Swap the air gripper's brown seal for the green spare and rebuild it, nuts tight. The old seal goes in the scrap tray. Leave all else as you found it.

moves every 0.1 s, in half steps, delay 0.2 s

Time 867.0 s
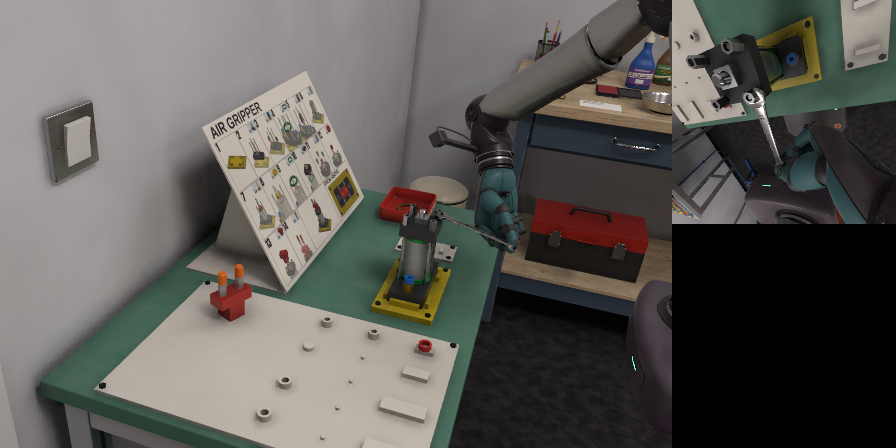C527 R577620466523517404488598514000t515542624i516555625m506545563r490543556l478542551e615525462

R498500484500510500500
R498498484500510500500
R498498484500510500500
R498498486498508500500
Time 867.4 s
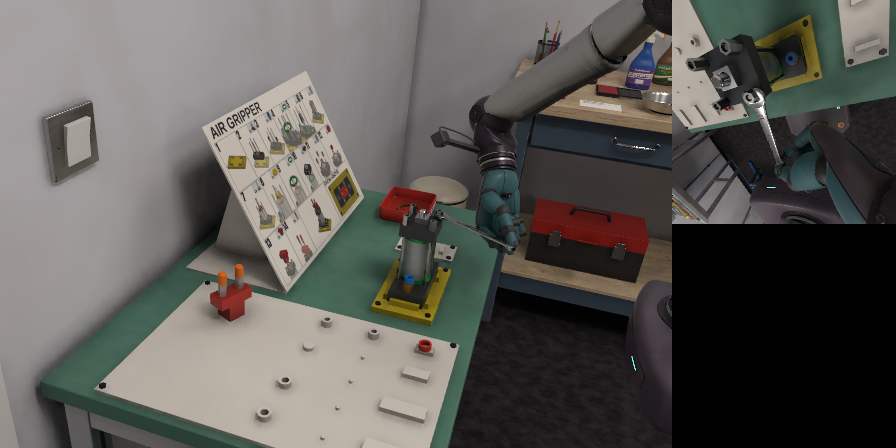C527 R577620465519517403488598515000t515542624i516555625m506545563r490543556l478542551e615525461

R498498486498508500500t502510497
R498500486500508502500
R498500484500510502500
R498500484500510500500
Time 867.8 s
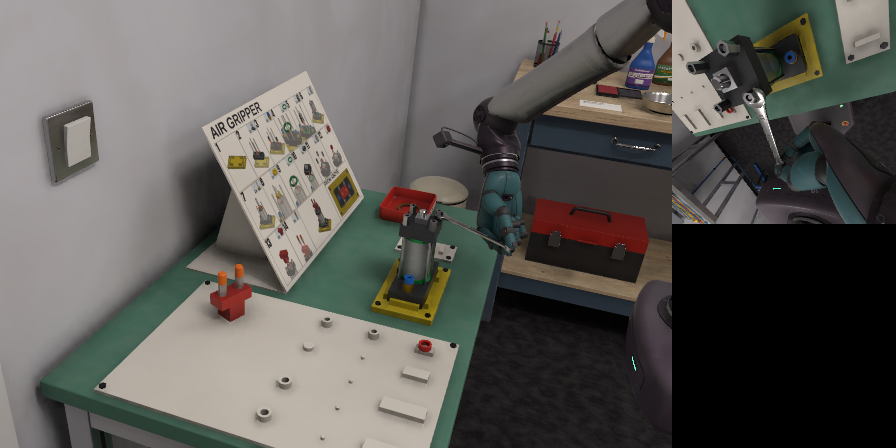C527 R576620463514516402489598515000t515542624i516555625m506545563r490543556l478542551e616524460

R498498484500510500500
R502498498500500500500
R504498499500500500500
R504500501500498500500
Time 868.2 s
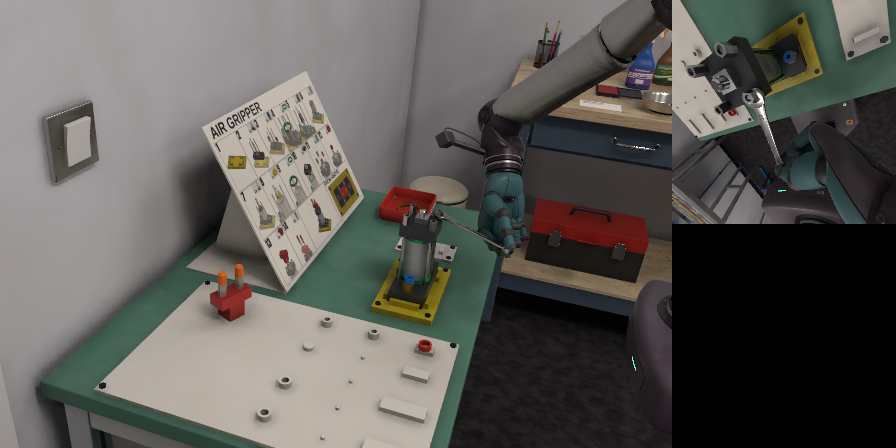C527 R575620462509516402490598515000t515542624i516555625m506545563r490543556l478542551e617524459

hold
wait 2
R501498490500506500500
R500498486500510500500
R500498486
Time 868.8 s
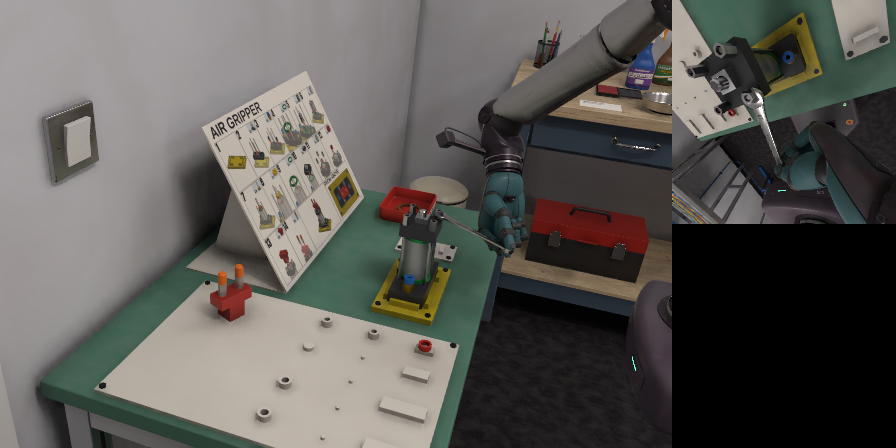C527 R576620463510516402489598515000t515542624i516554625m506545563r490543556l478542551e617524460

R500498488502506500500
hold
hold
R503500494500500500500
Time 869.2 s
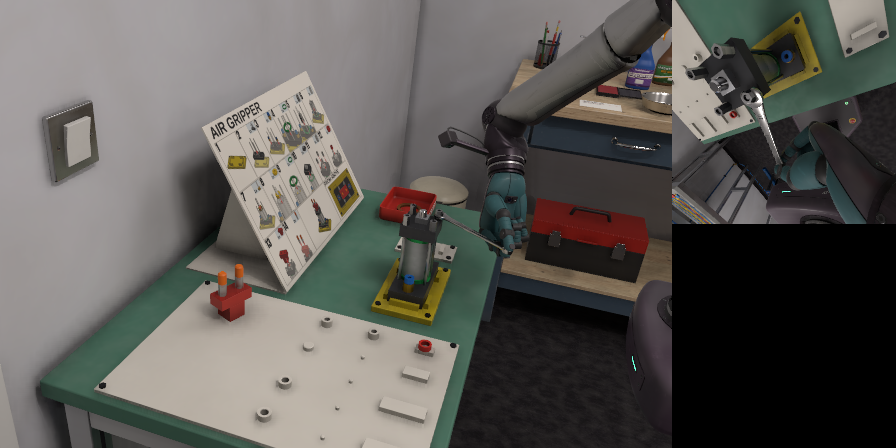C527 R575620462505516401490598516000t515542624i516555625m506545563r490543556l478542551e618523458

hold
hold
R503498494
hold
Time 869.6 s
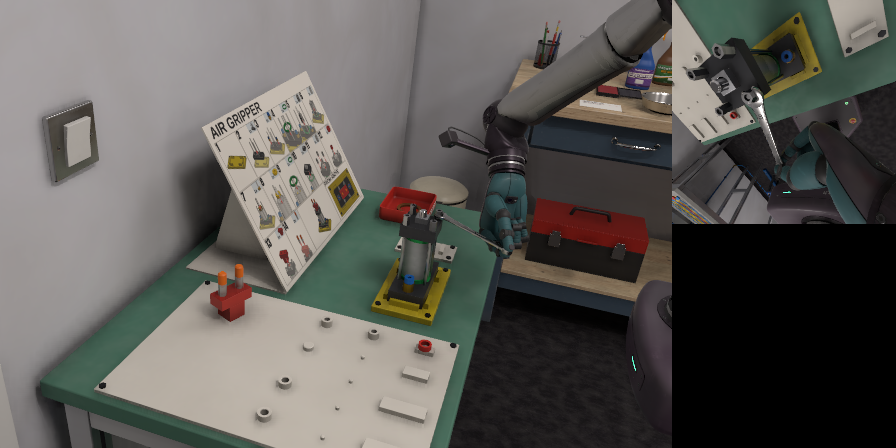C527 R575620461505517402490598516000t515542624i516555625m506545563r490543556l478542551e618523458

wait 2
R499500490500504500500
R496500485500508500500
R496498485
R498498488
hold
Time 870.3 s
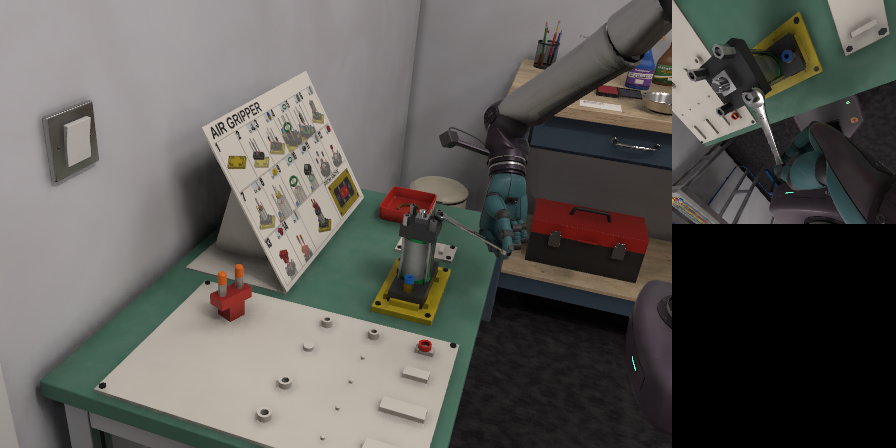C527 R574620461502517401491598516000t515542624i516555625m506545563r490543556l478542551e618523458

hold
hold
hold
hold
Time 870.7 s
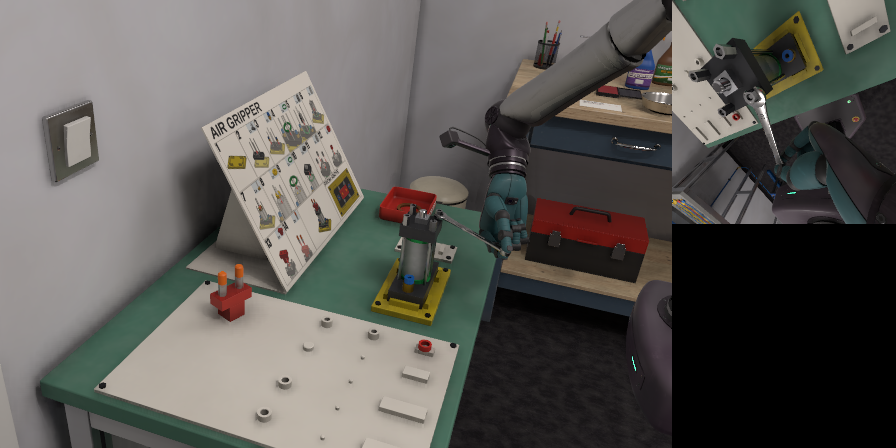C527 R574620460501517401491598516000t515542624i516555625m506545563r490543556l478542551e619522457

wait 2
R501500492500504500500
R499500490500506500500
R497500490500508500500t500510496i502486495
R498500488500508500500
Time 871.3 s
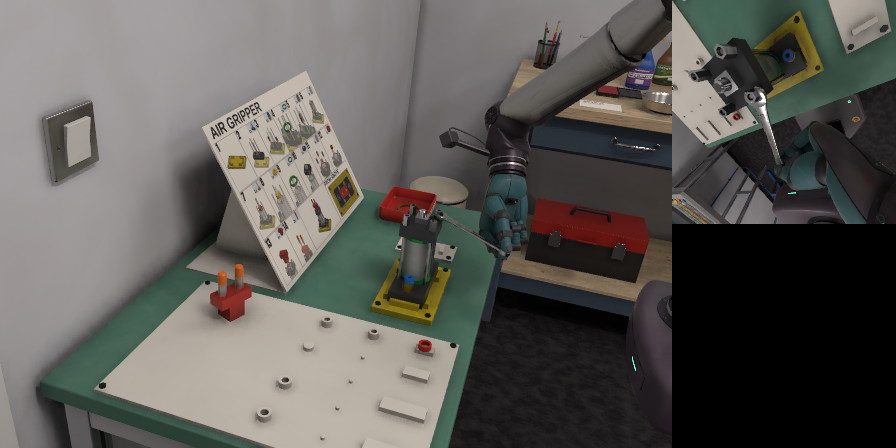C527 R574620460500516401491598516000t515542624i516555625m506545563r490543556l478542551e619522457

R496500487500508500500
R496500487500510500500
R496500485500510500500
R496498485500510500500
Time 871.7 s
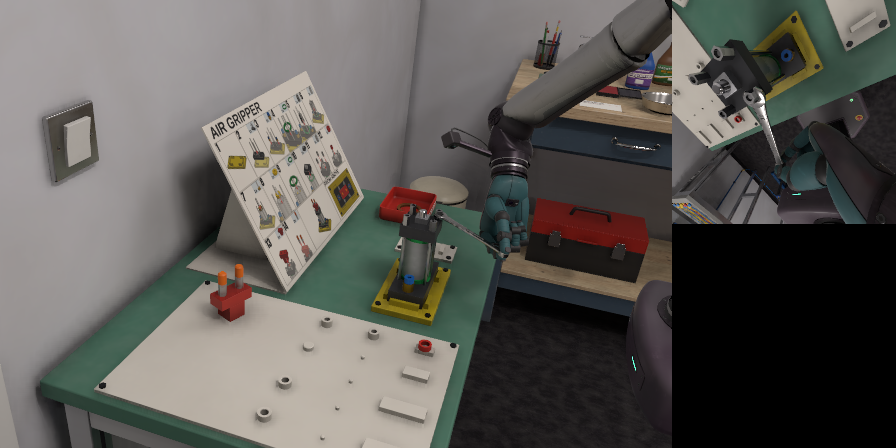C527 R573620459496516401492598517000t515542624i516554625m506545563r490543556l478542551e619522456

R496498487500508500500
R496498487500508500500
R496500485500508500500
R494500485500510500500
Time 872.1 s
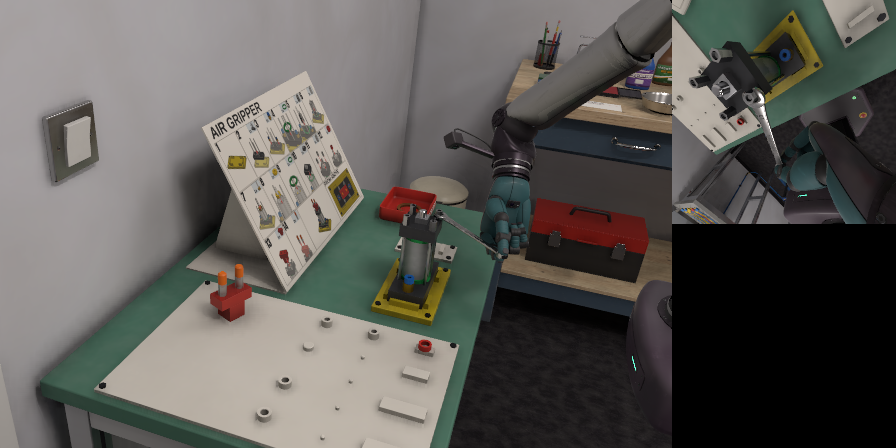C527 R572620458491516402493598517000t515542624i516554625m506545563r490543556l478542551e620521455

R494500485500510500500
R496498487500510500500
hold
R497498490
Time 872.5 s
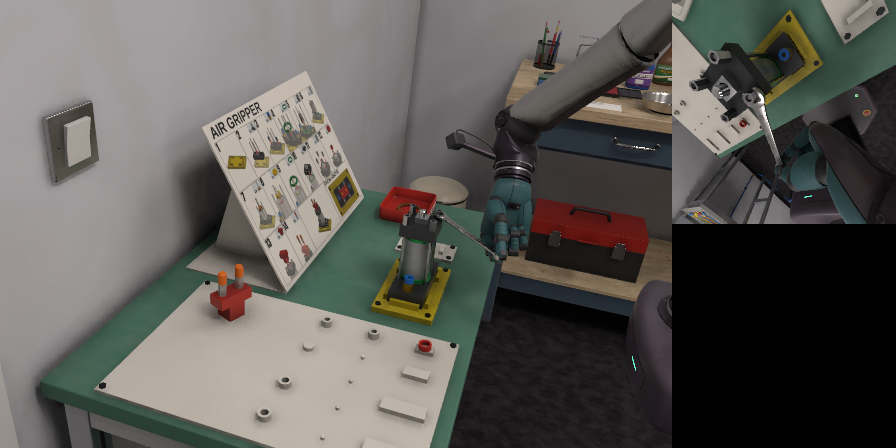C527 R571620457486516402494598517000t515542624i516554625m506545563r490543556l478542551e621521454

hold
hold
hold
R501500494
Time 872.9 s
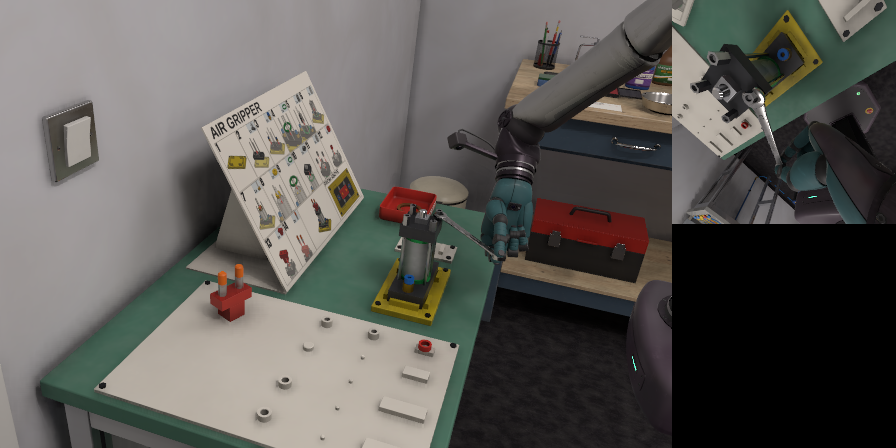C527 R570620456484516403495598517000t515542624i516554625m506545563r490543556l478542551e621521454

hold
hold
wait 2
R506500499502492502500
R512498504502486502500
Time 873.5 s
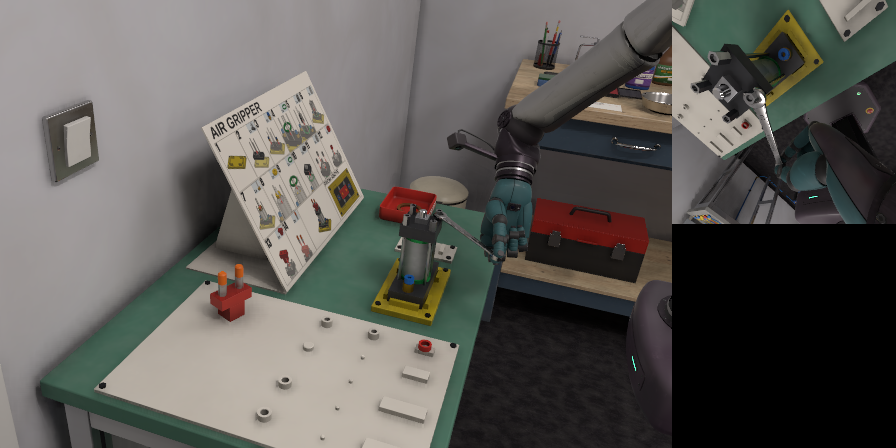C527 R570620456484516403495598517000t515542624i516554625m506545563r490543556l478542551e621521454

R516496504500484500500
R520490503498484498500
R522480499497490494500
R523468495495494491500
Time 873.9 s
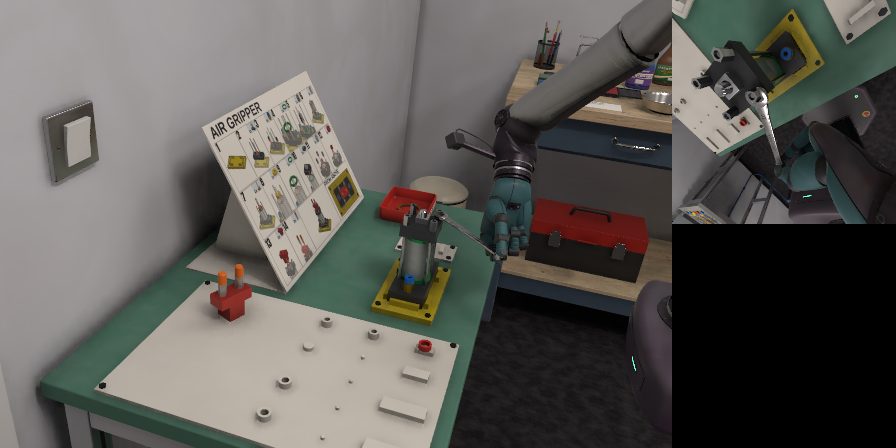C527 R572620457491516402493598517000t515541624i516554625m506545563r490543556l478542551e621521455

R520460499493494489500
R520460505493490489500
R520470517495480493500
R522482529499468496500
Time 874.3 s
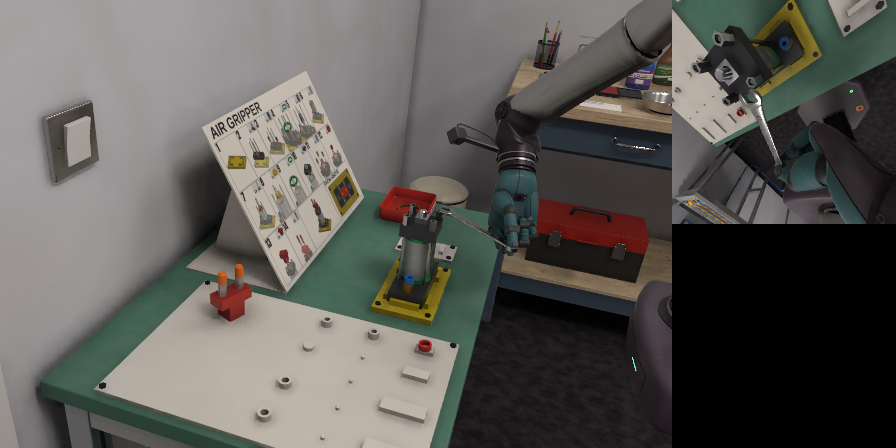C527 R575614456495514401498599514000t515541624i516554625m506545563r490543556l478542551e622520453

R523490537498458498500
R523496543500452500500
R520496549500450500500
R518498551500450500500
